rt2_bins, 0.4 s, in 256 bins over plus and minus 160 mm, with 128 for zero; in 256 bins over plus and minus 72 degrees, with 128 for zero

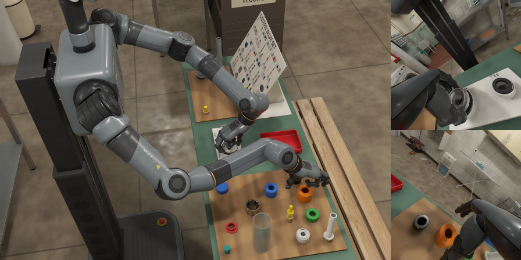R 695 -268 78, 0 0 -100, 100 -1 0, 96, tips 17 -13 122, 29 106 124, 6 107 124, -13 40 67. L 481 -12 49, 0 0 -100, 98 21 0, 50, tips 17 -13 123, 27 -81 124, 6 -79 124, -13 -42 57. Base. Camera 282 -1166 1310, 4 71 -70, 99 -14 -8

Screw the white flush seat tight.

0 128 128 128 128 128 128 0 128 128 128 128 128 128 128 128 128 128 128 128 128 128 128 128 128 140 115 127 143 130 129 119 129 128 120 129 128 128 128 128 128 128
